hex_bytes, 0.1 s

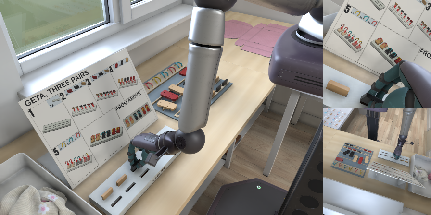R -78 652 560, -28 96 3, -72 -23 65, 3, tips 14 37 124, 23 55 126, 6 56 125, -10 43 56, -22 42 51. Base. Camera 703, 0 61 79, 100 0 0

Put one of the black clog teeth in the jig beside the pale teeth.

7F27EF800800800800FFF800800800800800800800800800800800800800800800800800800
